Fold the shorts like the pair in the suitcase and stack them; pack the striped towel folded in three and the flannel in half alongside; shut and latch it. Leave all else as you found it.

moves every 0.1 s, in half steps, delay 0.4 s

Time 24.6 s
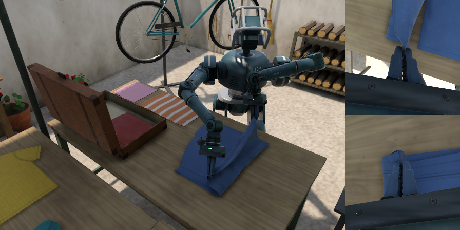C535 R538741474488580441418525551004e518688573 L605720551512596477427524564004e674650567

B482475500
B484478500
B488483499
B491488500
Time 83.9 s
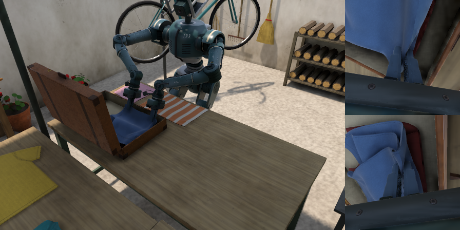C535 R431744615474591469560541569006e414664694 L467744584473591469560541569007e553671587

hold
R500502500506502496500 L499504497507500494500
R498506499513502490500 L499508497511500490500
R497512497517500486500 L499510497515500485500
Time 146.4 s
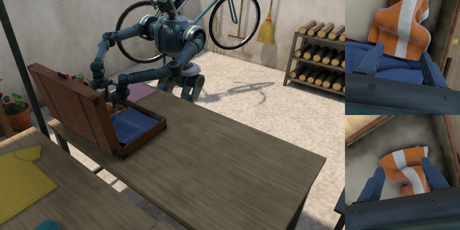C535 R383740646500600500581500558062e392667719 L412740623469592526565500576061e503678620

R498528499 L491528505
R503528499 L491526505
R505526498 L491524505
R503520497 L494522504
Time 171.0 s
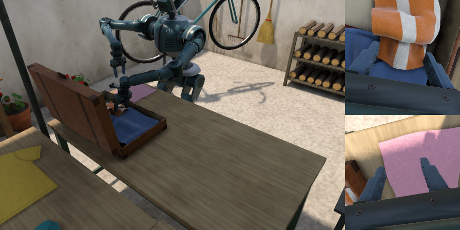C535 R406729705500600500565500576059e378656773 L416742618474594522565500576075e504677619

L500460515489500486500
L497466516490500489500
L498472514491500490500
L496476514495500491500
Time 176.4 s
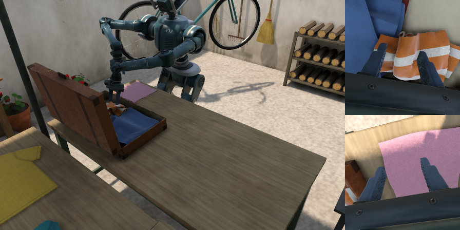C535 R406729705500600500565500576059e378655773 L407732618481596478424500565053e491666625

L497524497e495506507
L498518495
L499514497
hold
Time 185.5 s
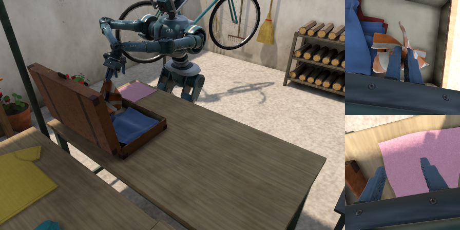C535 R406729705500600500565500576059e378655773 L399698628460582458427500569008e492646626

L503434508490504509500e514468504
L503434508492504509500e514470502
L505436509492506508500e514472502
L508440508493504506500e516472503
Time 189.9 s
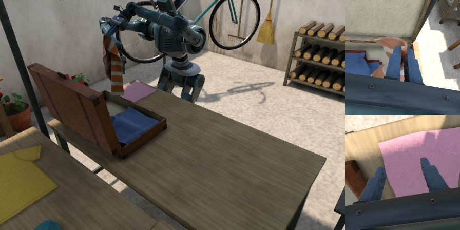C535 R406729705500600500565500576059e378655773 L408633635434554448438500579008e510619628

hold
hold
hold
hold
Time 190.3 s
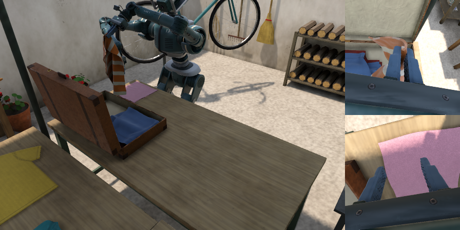C535 R406729705500600500565500576059e378655773 L408633635434554448438500579008e510619628

hold
hold
hold
hold
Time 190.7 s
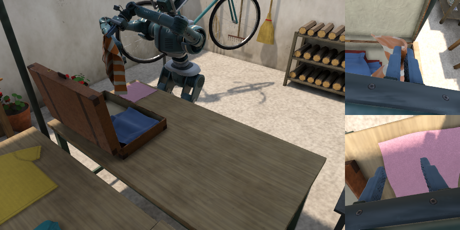C535 R406729705500600500565500576059e378655773 L408633635434554448438500579008e510619628

hold
hold
hold
hold
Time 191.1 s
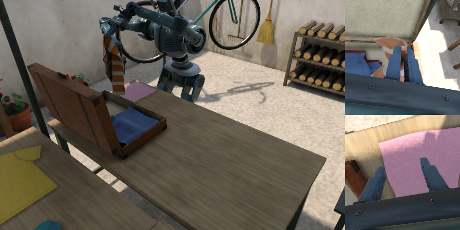C535 R406729705500600500565500576059e378655773 L408633635434554448438500579008e510619628

hold
hold
hold
hold
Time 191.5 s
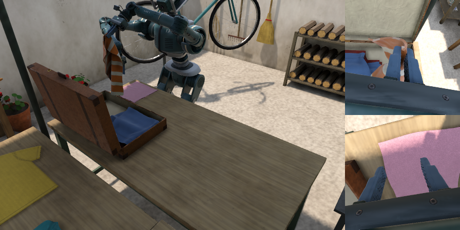C535 R406729705500600500565500576059e378655773 L408633635434554448438500579008e510619628

hold
hold
hold
hold
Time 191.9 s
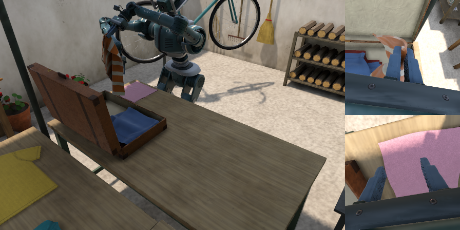C535 R406729705500600500565500576059e378655773 L408633635434554448438500579008e510619628

hold
hold
hold
B499502501
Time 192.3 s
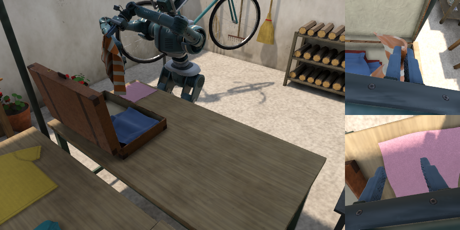C535 R406729705500600500565500576059e378655773 L408633635434554448438500579008e510619628

B498506503
B496512506
B495517508
B493521510
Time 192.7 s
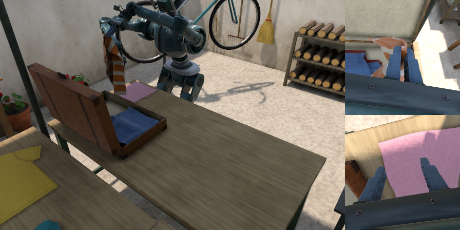C535 R406729705500600500565500576059e378655773 L408633635434554448438500579008e510619628

B491525512
B490529515
B489532516
B488534517
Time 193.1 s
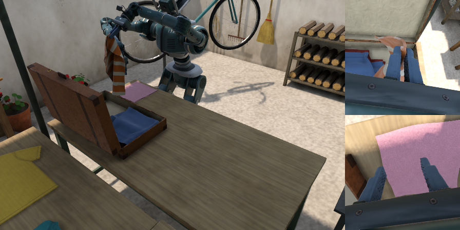C535 R411729702500600500564500577059e382655769 L414634631435554447437500578008e516619626

B488536518
B488536518
B487536518
B487536518
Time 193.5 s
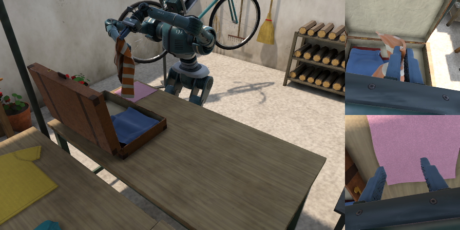C535 R424729693500600500560500580059e392655758 L430633623437554445434500575008e532619622

B488536518
B489533517
B490530515
L499500502498500499500 B491527513
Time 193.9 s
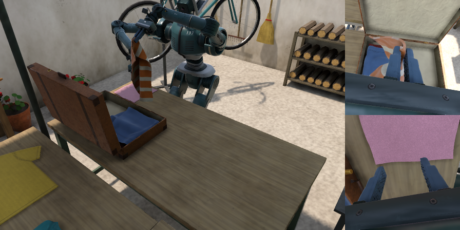C535 R441729682500600500556500583059e406655746 L451634612440554442430500572008e553619617

B492523511
B493519510
B495514507
B497509504
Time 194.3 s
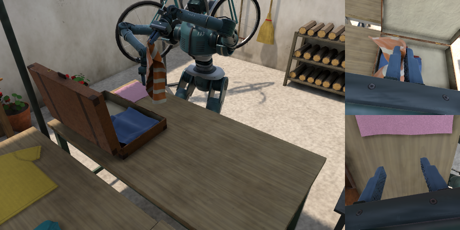C535 R458728673500600500552500586059e420655735 L472633603443554439427499568008e573619613

hold
hold
hold
hold
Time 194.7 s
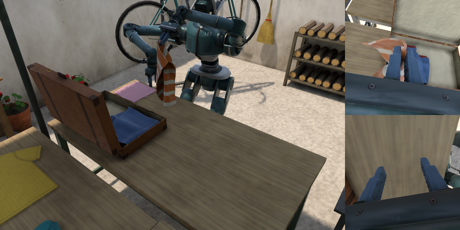C535 R468728668500600500549500587059e428655729 L484633599445554436425500566008e585619612

hold
hold
hold
hold
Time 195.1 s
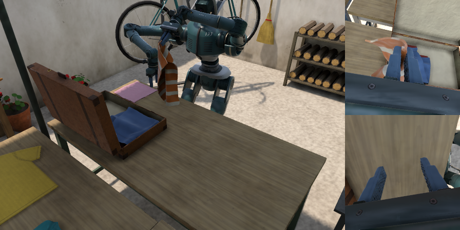C535 R469729667500600500549500587059e429655728 L485634599445554436425500566008e586619612

hold
hold
R496498505500502500500 L509500500500506500500
R492496509 L520500500500512500500
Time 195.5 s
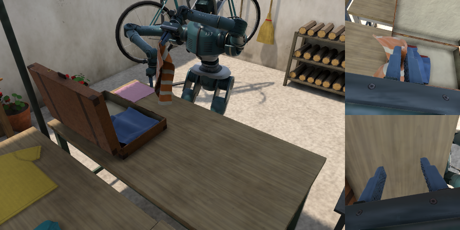C535 R469729667500600500549500587059e429655728 L485634599445554436425500566008e586619612

R491496511500504500500 L527500499500514500500
R491496511500504500500 L526500500500514500500
R490496513500504500500 L524502500500516500500
R490496513500504500500 L524502500500516500500
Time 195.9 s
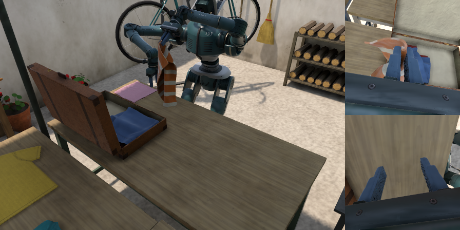C535 R469728668500600500549500587059e429655729 L485634599444554437426500567008e587620611

R490494513500504500500 L525500498500516500500
R488494512500504500500 L527502499500516500500
R487496514500504500500 L529502499501518498500
R489496515500506500500 L529502499500520500500
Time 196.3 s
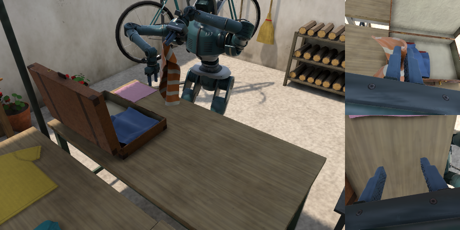C535 R467728670500600500552500586059e428655733 L491634599437554444433500575008e596623608

R489496515 L529502499500520500500
R487494516500506500500 L530502500502520501500
R485494515502506501500 L530502500502520501500
R485496515502506501500 L530504500500522500500
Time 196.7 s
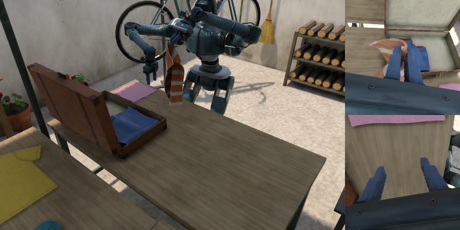C535 R464727673500600500554500584059e428656738 L497634598431554452443501582008e604626605

R486496518500506500500 L531504498501524498500
R486494518500506500500 L532504501500524500500
R484494517500506500500 L532504501500524500500e540522502
R484496517500506500500 L530504500500524500500
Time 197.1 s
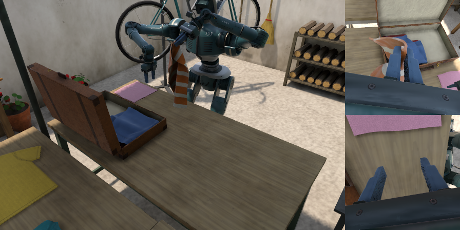C535 R462725676500600500558500582059e429656743 L503634598424554463456500590008e614632604

R483496519500506500500 L530506500500524500500
R483496519500506500500 L530506502500526500500
R484496517 L530506502501526498500
R484498517 L528506501501526498500
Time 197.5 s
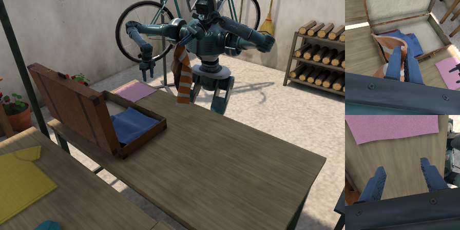C535 R458724680500600500561500579059e429657748 L510635598419554477473500596008e623638603

R484498517 L528508501500526500500
R484496517 L528510501500526500500
R484496517 L528512501500526500500
R485496515 L525514502500526500500
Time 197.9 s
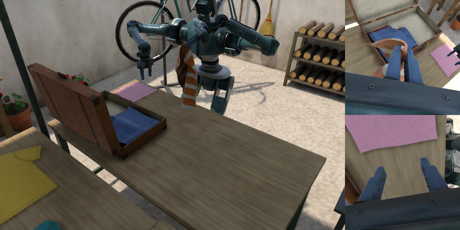C535 R455723684501600500564500576059e431658755 L517636599416554492491500600008e629643604

R485498515 L526516500500524500500
R485498515 L526516500500524500500
R485496515 L523516501500524500500
R487496514 L521518502501522498500
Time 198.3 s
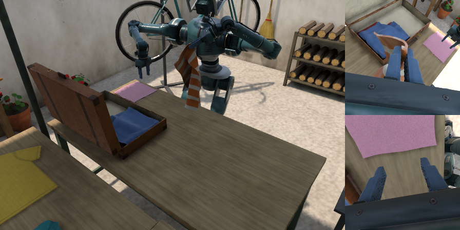C535 R451723687501600500564500577059e432659760 L523638599416554508510500599008e633648604

R488498512 L521518502501522498500
R488498512 L519518502500520500500e505504502
R488498512 L518516499500520500500e504504502
R489498510 L517516501500518500500e500508500
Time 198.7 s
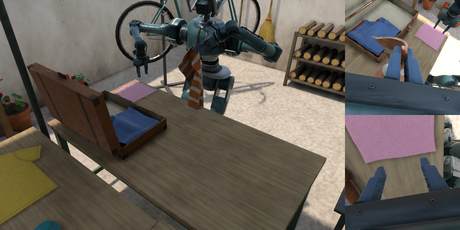C535 R448722691501600500564500577059e434660764 L528642599419554523528500596008e634652604

R490500509e505500509 L516516503500518500500e495512496
R489500510 L515516500500518500500e493514495
R490498509 L513516499500516500500e496506498
R492500509e505506509 L513518501501516498500e496506498
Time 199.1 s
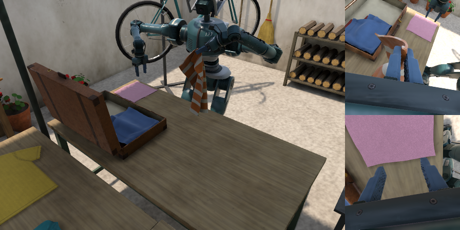C535 R446722693501600500564500576059e435661768 L532645599423554534540500591008e635654604

R492498509 L513514501501516498500
R491498507 L510514502500514500500
R492502508 L511518500500514500500
R492500508 L511512500500514500500
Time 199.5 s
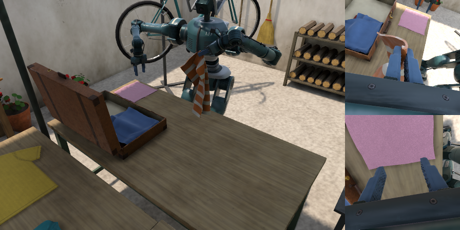C535 R444721695501600500564500577059e437661770 L535648599428554544553500585007e634656604

L506508501
hold
hold
R500500500
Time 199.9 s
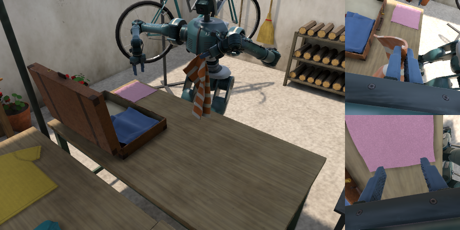C535 R442721697501600500564500577059e438661772 L538652599434554553563500578007e633658603

hold
hold
R499498502
L498500499
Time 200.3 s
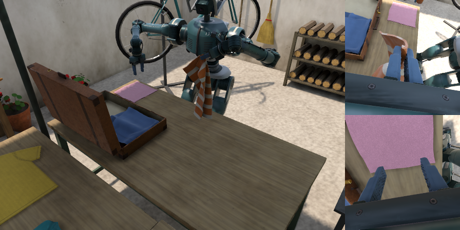C535 R441721698501600500564500577059e438662773 L539654600436554555565500576007e632659603

hold
hold
hold
hold
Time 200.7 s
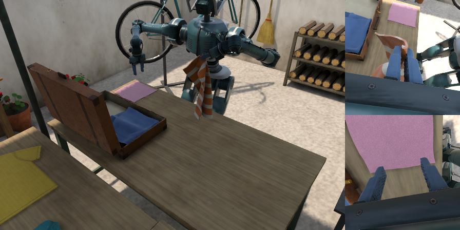C535 R441721698501600500564500577059e438662773 L539653599436554555565500576007e632659603

hold
hold
hold
hold
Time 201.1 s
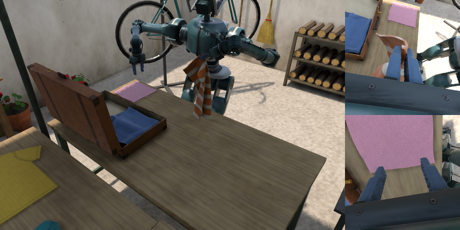C535 R441721698501600500564500577059e438662773 L539654599436554555565500576007e632659603

hold
hold
hold
hold
